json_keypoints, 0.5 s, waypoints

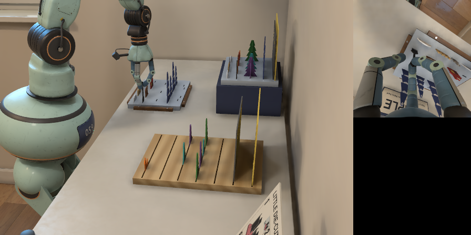R 208 218 94, 2 -7 -100, 3 100 -7, 10, tips 0 -24 146, 6 4 145, -7 5 145. Base. Camera 629 -1349 712, -17 89 -43, 98 17 -3
{"arm": {"points": [205.2, 226.7, 213.9, 207.2, 202.7, 95.4, 208.1, 232.9, 93.1], "thumb": [0.0, -23.7, 146.3], "index": [5.6, 3.9, 144.6], "middle": [-7.4, 5.1, 145.3]}, "base": [0.0, 0.0, 0.000]}

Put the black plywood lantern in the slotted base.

{"arm": {"points": [203.8, 225.9, 206.3, 206.0, 199.5, 87.8, 207.5, 235.9, 85.4], "thumb": [0.0, -23.8, 146.3], "index": [-12.8, 2.2, 134.2], "middle": [11.0, 2.9, 134.8]}, "base": [0.0, -0.1, 0.000]}
